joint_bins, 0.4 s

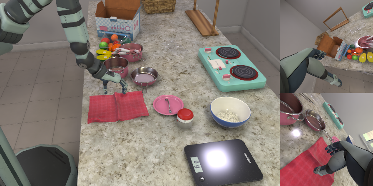R joints 148 40 -53 129 -21 33 -25, 293 -511 62, 0 0 -100, 75 -66 0, 63, tips 12 2 105, 17 78 106, 3 77 105, -11 77 102. L joints 157 -12 62 70 67 -40 -8, 473 -76 445, 0 0 -100, -100 0 0, 81, tips 13 10 103, 18 -89 104, 3 -89 105, -11 -90 102. Torso joints 836. Camera -316 -1137 741, 61 49 -63, 61 -79 -3

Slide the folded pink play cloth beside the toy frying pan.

117 149 132 114 128 136 126 190 128 129 128 128 128 128 128 127 128 128 128 128 128 129 128 129 128 128 128 255 128 128 128 128 128 128 128 128 128 128 128 128 128
